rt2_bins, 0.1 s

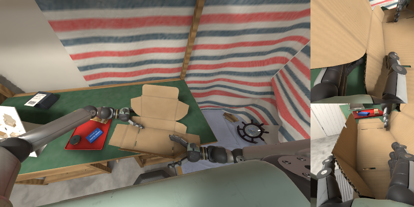R 277 -132 772, 32 90 -30, 95 -33 2, 126, tips 0 -74 145, 23 73 147, 0 72 147, -23 73 147. L 520 9 790, -6 -95 -31, -92 18 -35, 61, tips 0 74 146, 23 -6 146, 0 -5 146, -23 -3 145. Base. Head -10 50. Camera 129 -14 1379, 63 -11 -77, -17 -99 0

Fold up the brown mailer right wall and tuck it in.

0 128 128 128 128 128 128 0 128 128 128 128 128 128 128 128 128 128 128 128 124 131 128 127 129 133 134 128 128 128 128 128 128 128 128 128 128 128 128 128 128 128 128 128
